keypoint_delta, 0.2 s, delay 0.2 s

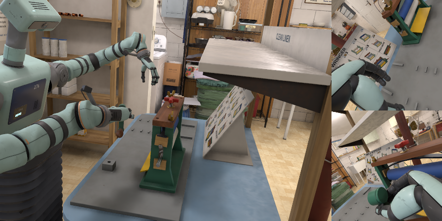R -120 309 906, -6 31 95, 100 -1 6, 10, tips 11 27 104, 14 49 104, 2 50 105. L -58 288 1329, 0 100 0, -77 0 64, 48, tips 13 -9 104, 18 -69 105, 4 -70 105. Base. Camera 504, 2 30 95, 100 -8 0

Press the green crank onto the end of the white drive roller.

R504514406532476509512477504t505530486i503481491m502489495 L500500500496500503503500497t500500500i500500500m500500500 B500500500
